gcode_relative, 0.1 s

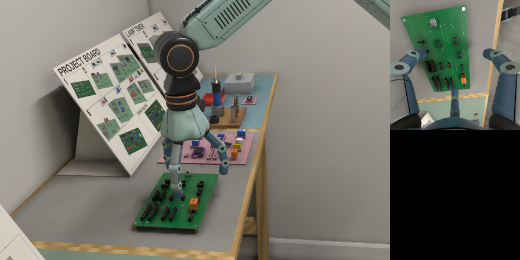R 522 153 915, -2 -5 -100, -70 71 -2, 117, tips 0 -68 147, 58 33 147, -57 33 147. Camera 397 1049 1354, 11 -93 -36, -99 -9 -8

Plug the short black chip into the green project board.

G91 G1 X3.4 Y-23.9 Z-0.6 A0.3 B-0.3 C-3.8 S100.8
M100 (thumb) 0.0 1.6 0.1
M100 (index) -2.5 -1.6 0.0
M100 (middle) 2.7 -1.6 0.0
